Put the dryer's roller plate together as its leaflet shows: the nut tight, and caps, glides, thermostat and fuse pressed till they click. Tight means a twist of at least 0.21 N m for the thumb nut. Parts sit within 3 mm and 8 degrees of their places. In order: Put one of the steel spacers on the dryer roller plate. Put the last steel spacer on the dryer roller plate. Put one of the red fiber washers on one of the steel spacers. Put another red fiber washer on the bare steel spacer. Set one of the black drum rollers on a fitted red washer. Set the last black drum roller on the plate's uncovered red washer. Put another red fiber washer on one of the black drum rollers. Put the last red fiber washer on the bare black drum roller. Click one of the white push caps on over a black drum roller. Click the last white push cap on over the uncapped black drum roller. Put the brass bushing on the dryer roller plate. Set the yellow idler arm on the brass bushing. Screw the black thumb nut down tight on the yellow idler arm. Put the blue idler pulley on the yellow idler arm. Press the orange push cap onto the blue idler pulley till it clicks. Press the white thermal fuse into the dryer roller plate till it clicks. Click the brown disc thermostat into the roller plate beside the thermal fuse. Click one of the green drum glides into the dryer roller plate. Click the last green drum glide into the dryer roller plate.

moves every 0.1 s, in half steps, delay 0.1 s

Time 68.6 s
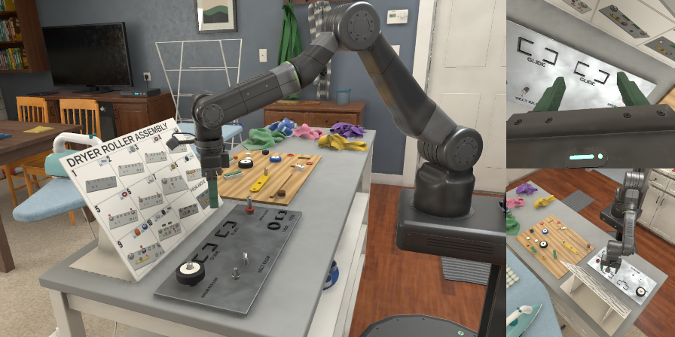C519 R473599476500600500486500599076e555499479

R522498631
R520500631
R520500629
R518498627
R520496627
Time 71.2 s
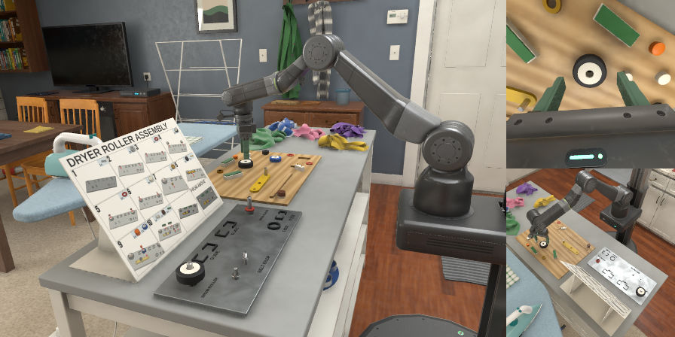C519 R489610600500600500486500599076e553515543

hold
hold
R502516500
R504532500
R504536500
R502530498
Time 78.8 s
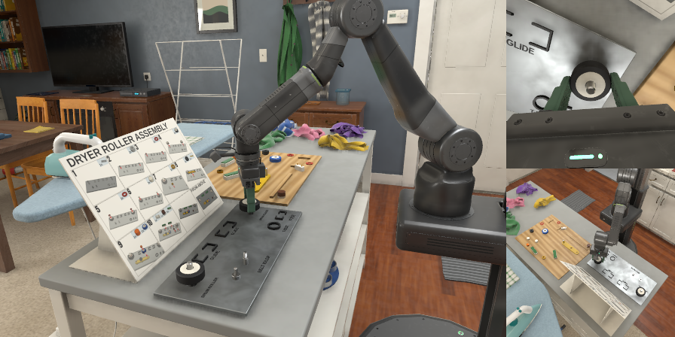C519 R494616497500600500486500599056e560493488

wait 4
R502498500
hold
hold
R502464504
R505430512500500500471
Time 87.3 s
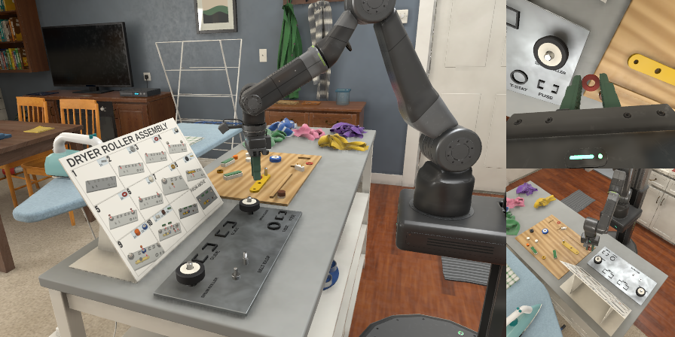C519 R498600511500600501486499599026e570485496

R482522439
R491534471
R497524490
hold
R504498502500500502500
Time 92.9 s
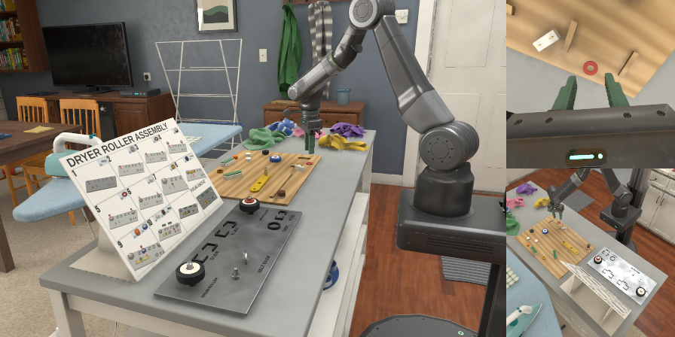C519 R551610602500600500486500599041e585488542

hold
R502498498
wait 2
R500498496
hold
R500498496
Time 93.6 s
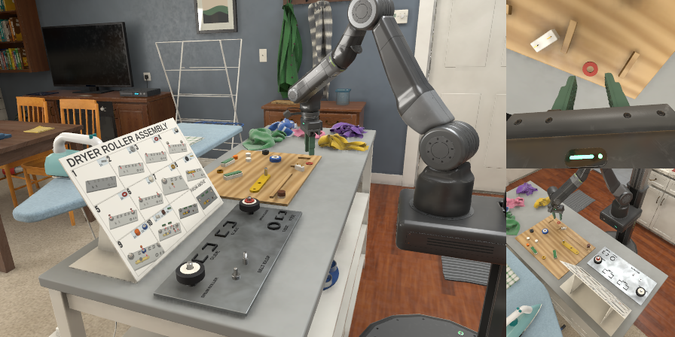C519 R551610602500600500486500599041e585488543

hold
hold
hold
R502516498
R504534498
R502538500
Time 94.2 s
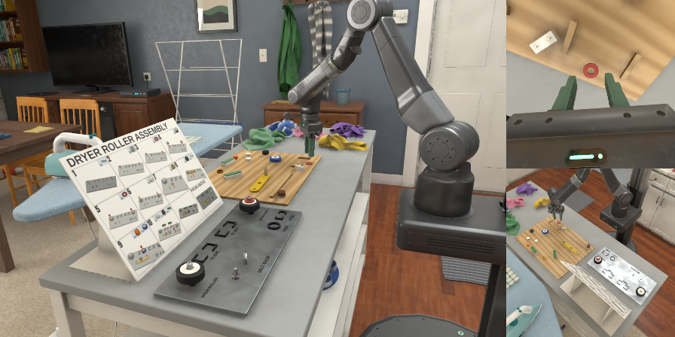C519 R551613602500600500486500599041e584489543

R500534500
R500526498
R502518498
R502508498
hold
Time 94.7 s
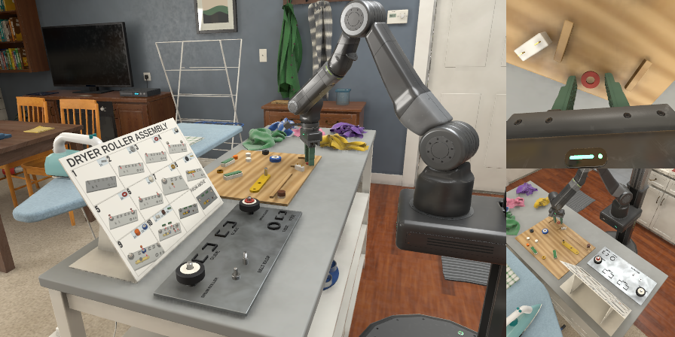C519 R551621602500600500486500599041e581493547

hold
hold
hold
R502498498500500500460
hold
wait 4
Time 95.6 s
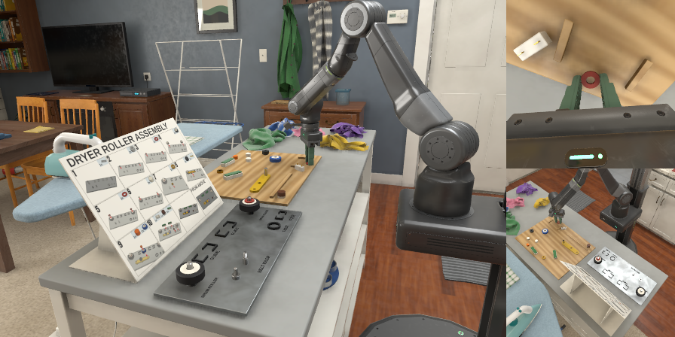C519 R551621602500600500486500599026e581493547

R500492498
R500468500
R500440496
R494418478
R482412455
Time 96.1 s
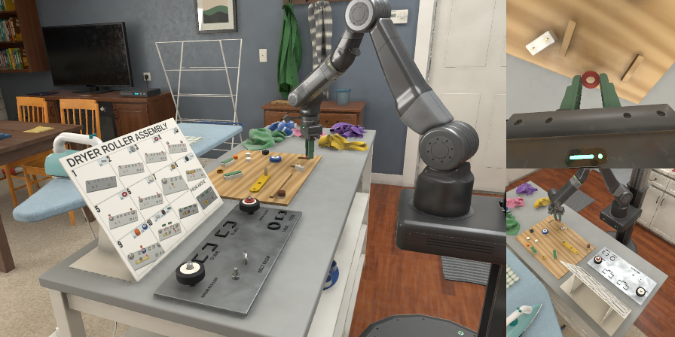C519 R551612601500600500486500599026e583490544

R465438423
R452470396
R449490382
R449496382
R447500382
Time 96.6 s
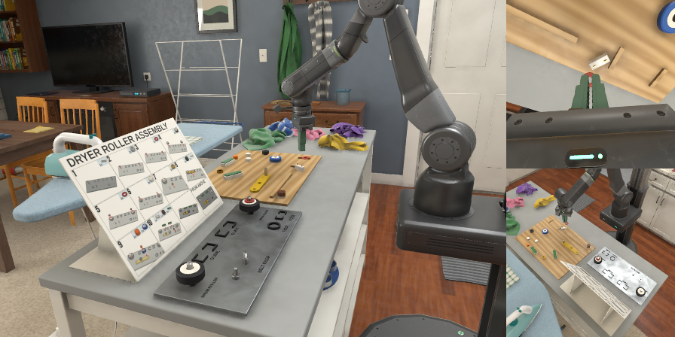C519 R539600577500600501486499599000e587481527

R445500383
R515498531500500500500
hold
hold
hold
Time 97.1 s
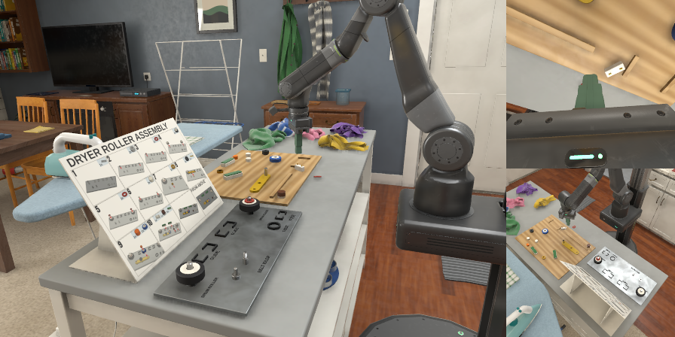C519 R537600572500600500486500599000e586480523

R502498496
hold
R512498499500500500540
R538498495500500500540
R563502490500500502540
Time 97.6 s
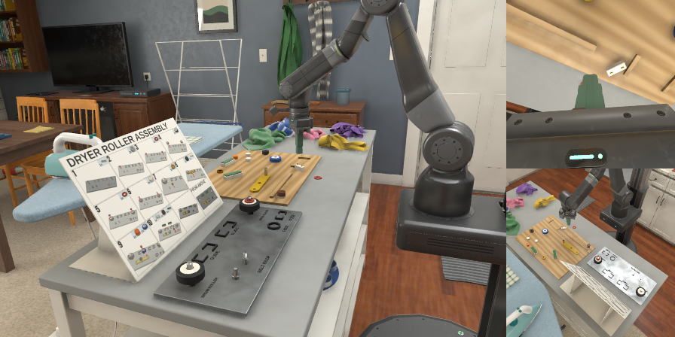C519 R539600571500600500486500599000e586480522

R575520489500500502540
R569542490500500500527
R542556494
R516550497
R504528498
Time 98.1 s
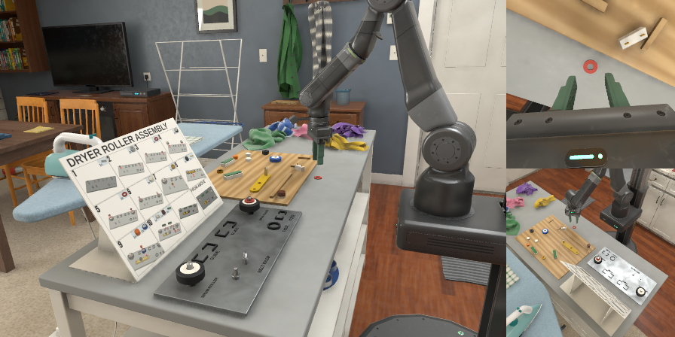C519 R554610569500600500486500599041e591478523

hold
hold
hold
R502518500
R502538500
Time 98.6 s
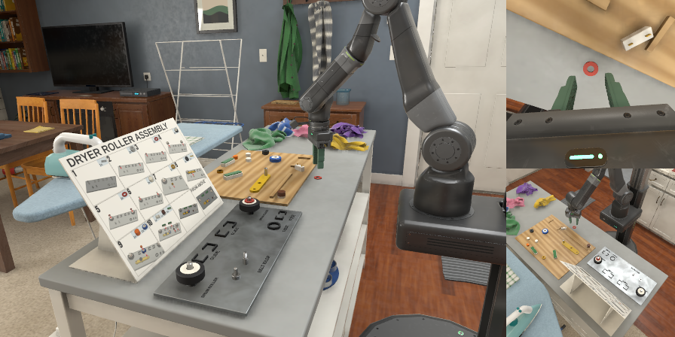C519 R554612569500600501486499599041e589479525

R502542498
R502536498
R500528498
R500520500
R502510500
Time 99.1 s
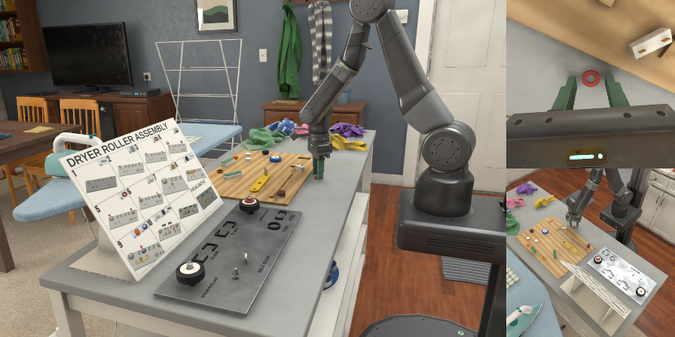C519 R554622569500600500486500599041e582484529

hold
hold
hold
R502498498500500500460
hold
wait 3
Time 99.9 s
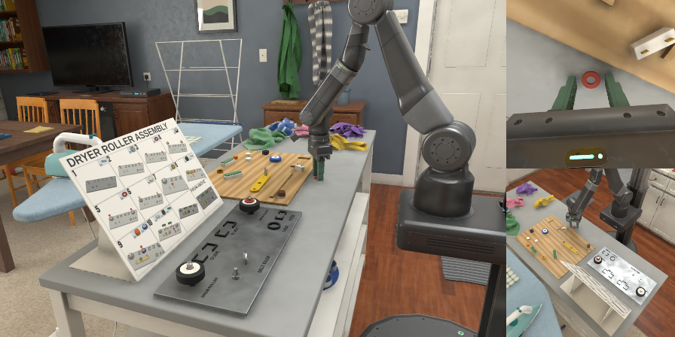C519 R554623569500600500486500599038e581485530

hold
R500494500
R500468500
R500440498
R497412486
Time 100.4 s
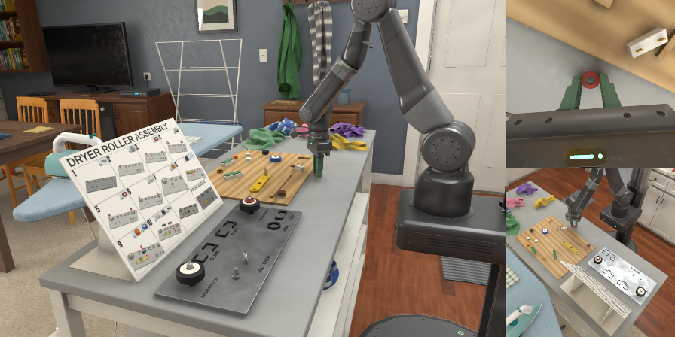C519 R554618569500600500486500599027e583483529

R485400469
R466426437
R447462406
R436484389
R433496386
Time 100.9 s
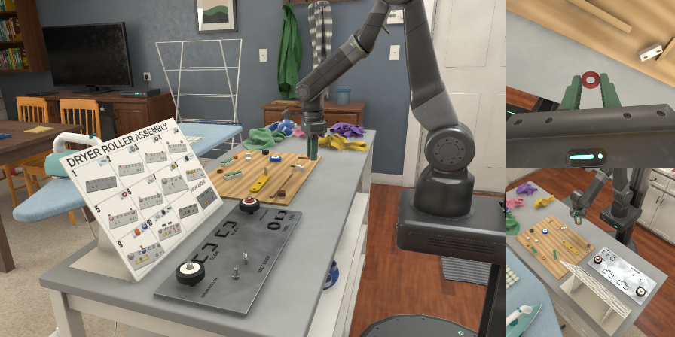C519 R545600553500600501486499599027e594475514

R433502388
R434504390
R433502388
R435502385
R435502385
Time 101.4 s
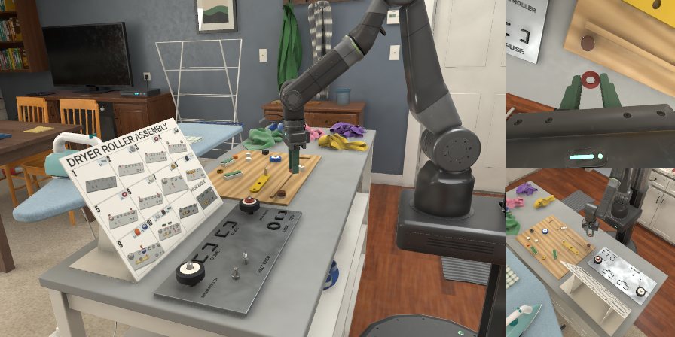C519 R526600522500600501486499599027e588476501

R433502386
R433502386
R435502385
R435502387
R435502387
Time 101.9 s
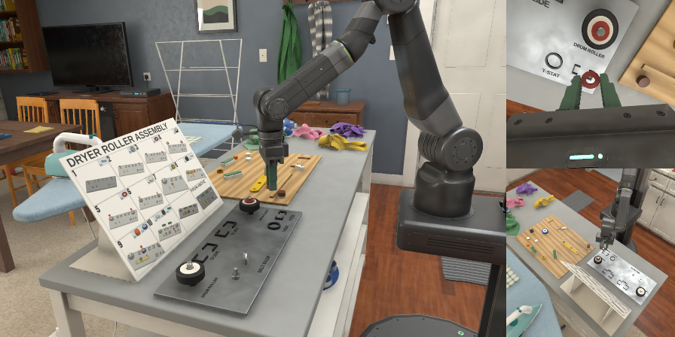C519 R508600491500600501486499599027e579480488

R433502388
R433502388
R435502387
R436500389
R436500389
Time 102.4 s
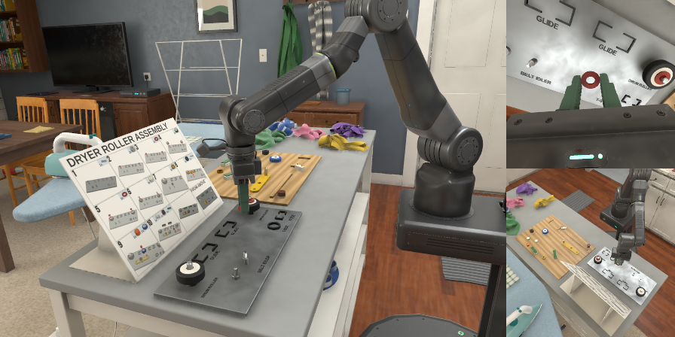C519 R490601459500600501486499599027e567490474

R438500389
R438500389
R436498391
R438500397
R447506408
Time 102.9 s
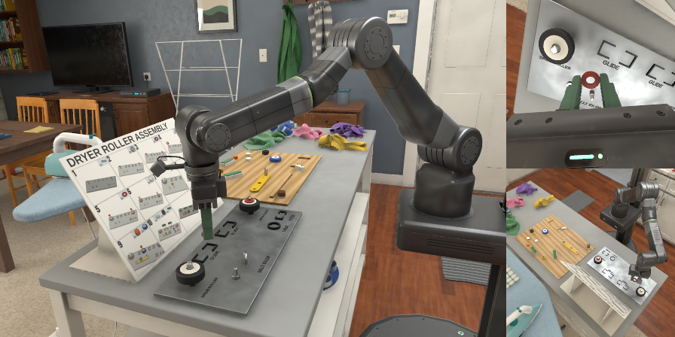C519 R471601429500600501486499599027e555508457

R466522439
R483532469
R495522490
hold
hold
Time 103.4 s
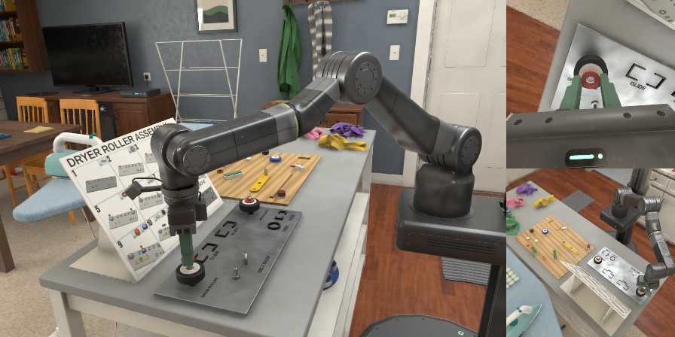C519 R464606417500600500486500599027e548523448

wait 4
R502498504
hold
hold
hold
R504500502
R506504499
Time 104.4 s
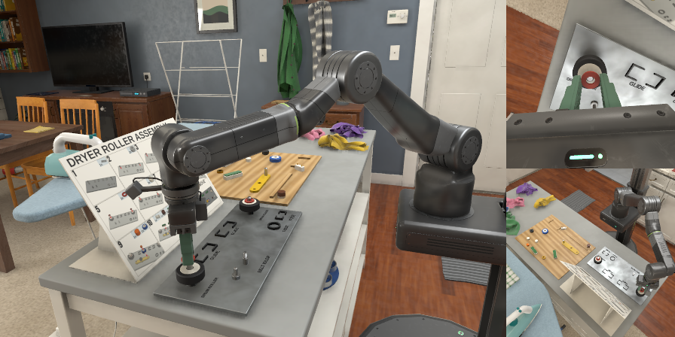C519 R464606417500600500486500599027e548523449

R506506499
R506508499
R504510502
R502508500
R502510502
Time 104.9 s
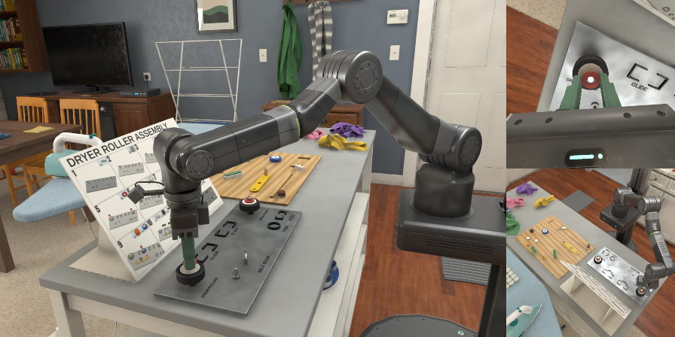C519 R465608417500600500486500599027e548523448

R502508502500500500515
R502502502500500502514
hold
hold
hold
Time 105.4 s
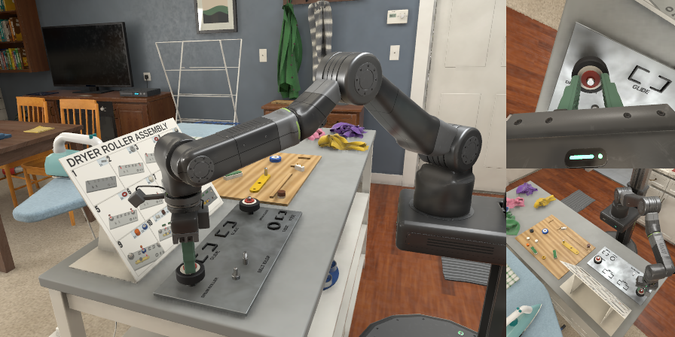C519 R465610417499600500486499599041e548523448

hold
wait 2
R505464512
R507434530
R512440567
R517466603
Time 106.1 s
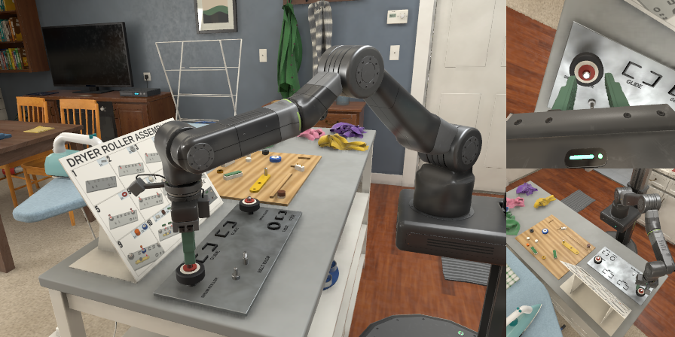C519 R465603420499600500486499599041e550519450

R519482623
R520492627
R520498629
R520498629
R518498627
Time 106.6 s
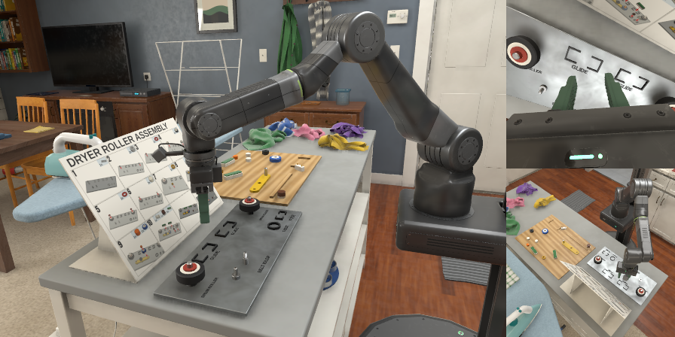C519 R470599452499600500486500599041e554504468

R517496625
R518498627
R520500627
R520500627
R520500627
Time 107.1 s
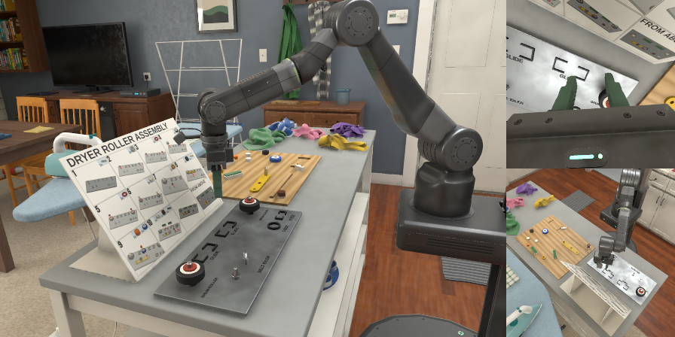C519 R474599487499600500486500599041e556497485

R520500629
R520498629
R520498629
R520498627
R520498627
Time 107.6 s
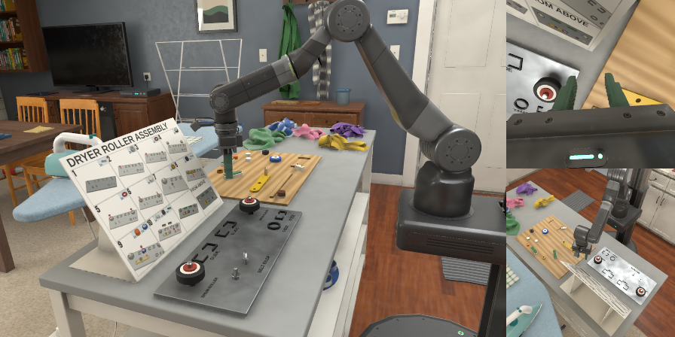C519 R479599523499600500486500599041e557495502

R520498627
R520498629
R520498627
R519498625
R517498623
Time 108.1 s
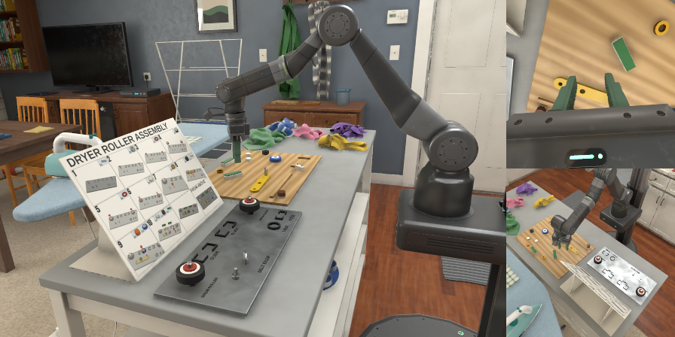C519 R484599558499600500486500599041e557498519

R517500625
R518498625
R518498627
R518500625
R517510619
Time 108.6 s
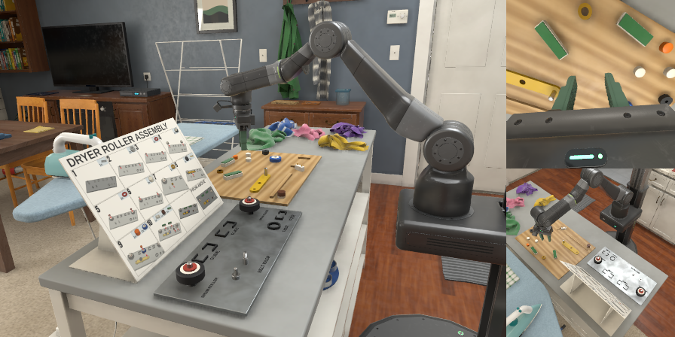C519 R489599593499600500486500599041e556508538

R516520605
R512540569
R507554533
R503536510
R502510500
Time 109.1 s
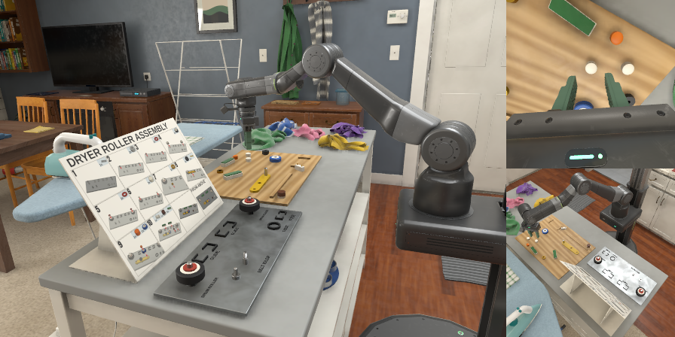C519 R492608617499600500486500599041e553522552

hold
R500498496
hold
hold
R500498496
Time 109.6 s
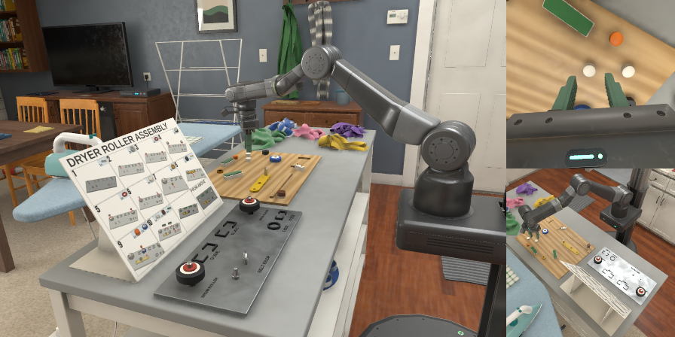C519 R492609617499600500486500599041e553523552

R499498494
hold
hold
hold
R502516498500500498500
R502534498
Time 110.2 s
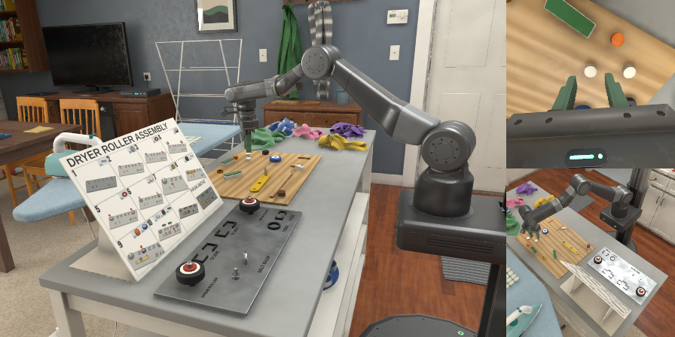C519 R492609617499600500486500599041e553522552

R500538498
R502530498
R502524496
R502518498
R502508498
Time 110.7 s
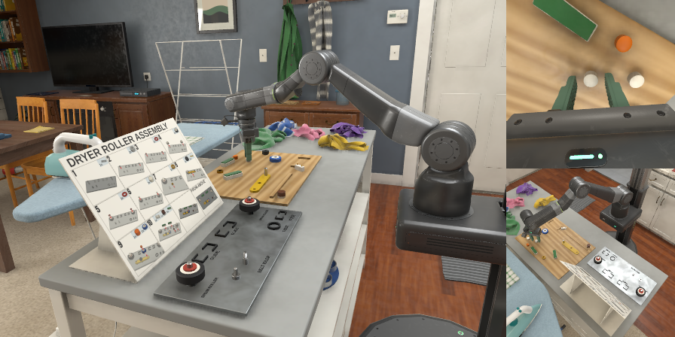C519 R492618616500600500486500599041e551526553

hold
hold
R502498498500500500460
hold
hold
hold
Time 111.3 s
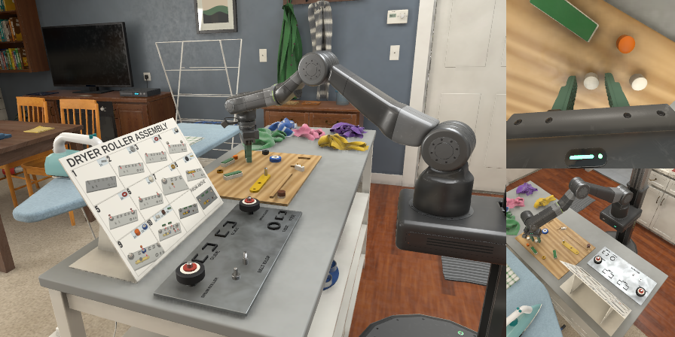C519 R492620616500600500486500599041e551527553

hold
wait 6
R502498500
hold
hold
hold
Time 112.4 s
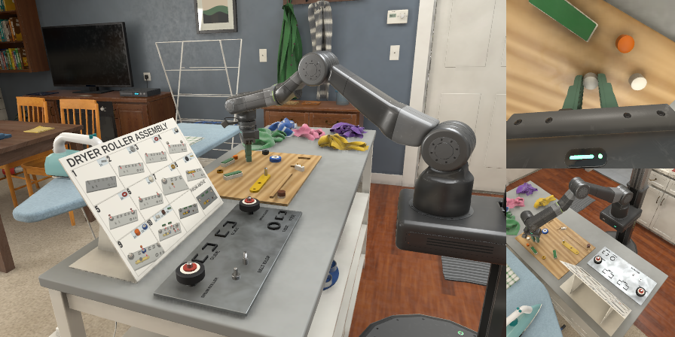C519 R492620617500600500486500599021e551527554

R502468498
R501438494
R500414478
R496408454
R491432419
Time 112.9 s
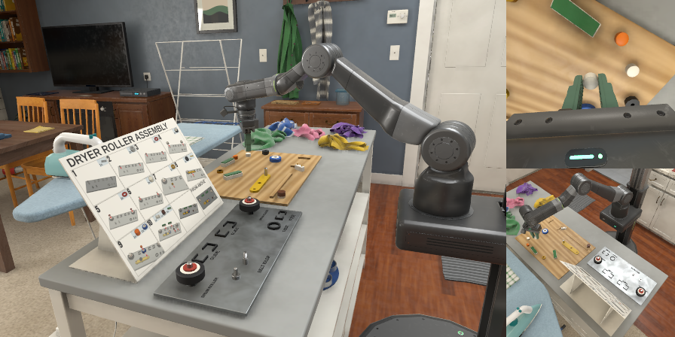C519 R492606614500600500486500599022e553521551

R488468389
R485490375500500500500
R482496373
R484498373
R486500373
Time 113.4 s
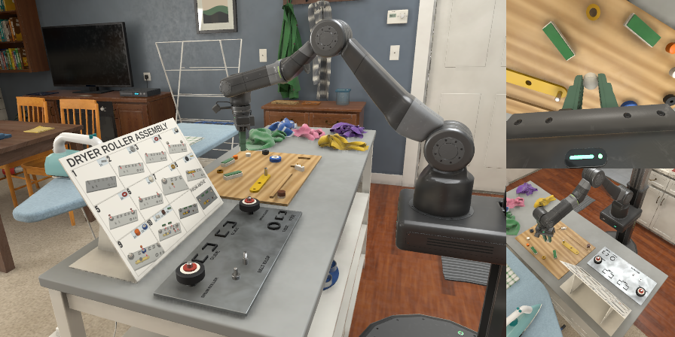C519 R487599582500600501486499599021e556505533

R484500375
R484500375
R484498375
R484498375
R484496375
